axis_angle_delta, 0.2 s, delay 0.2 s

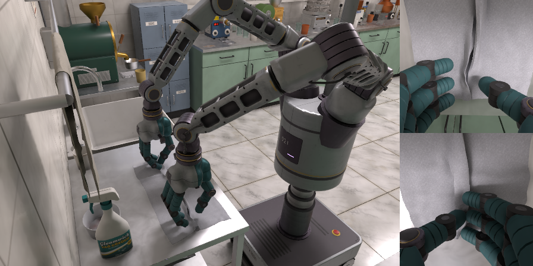R 759 -203 896, -1 -1 -100, 100 1 -1, 0, tips 0 -15 231, 37 5 233, 0 11 236, -37 1 233. L 754 163 911, 1 0 -100, -100 -1 -1, 43, tips 0 37 232, 37 -35 234, 0 -35 234, -37 -35 234. Camera 1034 856 1695, -36 -78 -52, -91 42 0

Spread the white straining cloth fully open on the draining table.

right position: 0.0 0.0 0.0; gripper: 0.0; thumb: 0.0 0.6 -0.3; index: 0.0 0.1 0.0; middle: 0.0 -0.8 -0.3; ring: 0.0 0.0 0.0
left position: -0.8 0.2 3.6; rotation: -0.04 1.00 -0.03 0.3; thumb: 0.0 0.0 0.0; index: 0.0 0.0 0.0; middle: 0.0 0.0 0.0; ring: 0.0 0.0 0.0
